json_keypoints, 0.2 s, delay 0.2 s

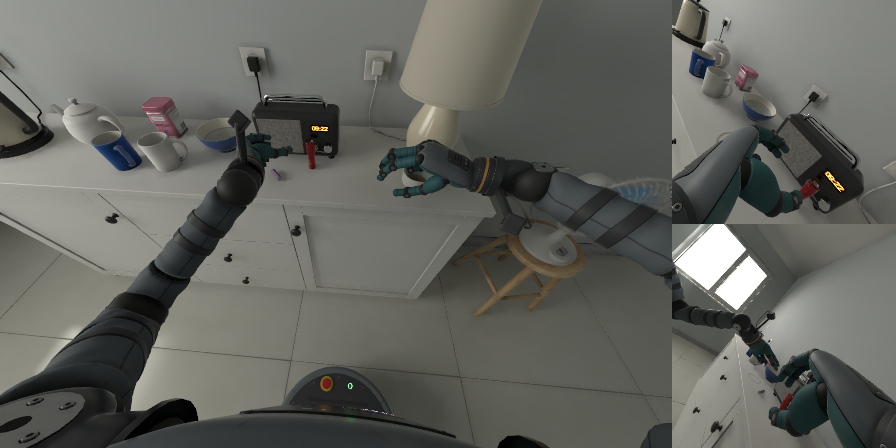R 474 -77 164, 23 68 -70, 19 67 72, 36, tips 15 21 124, 24 72 125, 6 73 125, -10 40 66, -21 39 60. L 606 193 147, 81 -47 -35, -49 -87 3, 56, tips 15 -12 125, 24 -82 126, 6 -82 125, -10 -40 66, -21 -39 59. Camera 129 6 468, 61 5 -79, 8 -100 0
{"right": {"points": [447.0, -158.8, 247.5, 468.6, -96.1, 143.7, 479.5, -58.3, 184.0], "thumb": [15.0, 21.2, 124.4], "index": [24.0, 72.4, 125.2], "middle": [6.0, 72.7, 125.3], "ring": [-9.6, 40.0, 65.9], "little": [-21.1, 38.8, 59.9]}, "left": {"points": [508.6, 248.4, 188.9, 587.7, 159.6, 147.7, 624.5, 225.6, 145.6], "thumb": [15.3, -11.6, 124.5], "index": [23.8, -81.9, 125.5], "middle": [6.4, -82.4, 125.2], "ring": [-9.6, -40.4, 65.8], "little": [-21.4, -39.5, 59.2]}}

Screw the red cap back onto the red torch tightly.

{"done": true}
